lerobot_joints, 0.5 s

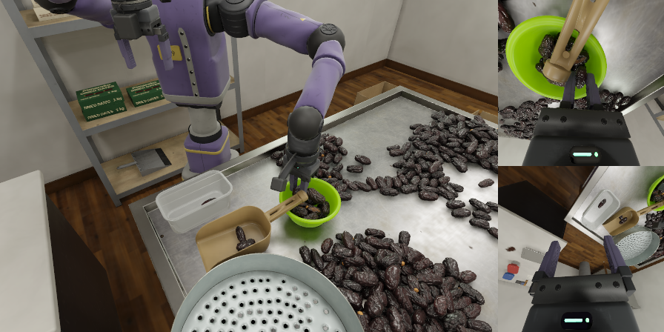R joints 114 3 -79 78 -71 106 -100, 323 57 342, 0 0 -100, 0 100 0, 68. L joints 67 72 -83 85 -97 71 -16, 336 360 65, 0 0 -100, -50 -87 0, 16. Torso joints 430. Camera 792 362 536, -72 -19 -66, -21 98 -4
{"right_j1.pos": 114.4, "right_j2.pos": 2.7, "right_j3.pos": -78.8, "right_j4.pos": 77.6, "right_j5.pos": -71.2, "right_j6.pos": 105.7, "right_j7.pos": -100.4, "right_grip.pos": 100, "left_j1.pos": 66.9, "left_j2.pos": 71.9, "left_j3.pos": -83.4, "left_j4.pos": 85.3, "left_j5.pos": -97.0, "left_j6.pos": 70.9, "left_j7.pos": -15.6, "left_grip.pos": 23, "t1.pos": 430.1}

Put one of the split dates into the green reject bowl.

{"right_j1.pos": 114.4, "right_j2.pos": 2.7, "right_j3.pos": -78.8, "right_j4.pos": 77.6, "right_j5.pos": -71.2, "right_j6.pos": 105.7, "right_j7.pos": -100.4, "right_grip.pos": 100, "left_j1.pos": 65.4, "left_j2.pos": 70.8, "left_j3.pos": -83.9, "left_j4.pos": 84.1, "left_j5.pos": -97.5, "left_j6.pos": 68.9, "left_j7.pos": -15.5, "left_grip.pos": 22, "t1.pos": 430.1}
